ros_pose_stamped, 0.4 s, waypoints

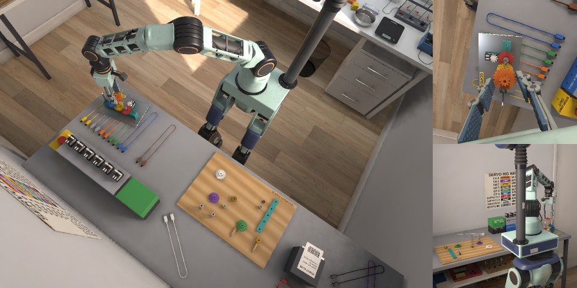R 426 -466 160, 0 0 -100, 85 53 0, 50. Base. Camera 781 187 1173, -39 -14 -91, -56 82 11
pose: {position: {x: 0.4261, y: -0.4664, z: 0.1602}, orientation: {x: -0.487, y: -0.873, z: -0.001, w: 0.003}}
gripper: {position: 0.0500}
base: {forward: 0.0000, left: 0.0000, turn_left: 0.000}

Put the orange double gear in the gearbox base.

pose: {position: {x: 0.4269, y: -0.4705, z: 0.1572}, orientation: {x: -0.487, y: -0.873, z: 0.001, w: 0.000}}
gripper: {position: 0.0434}
base: {forward: 0.0001, left: 0.0000, turn_left: 0.000}
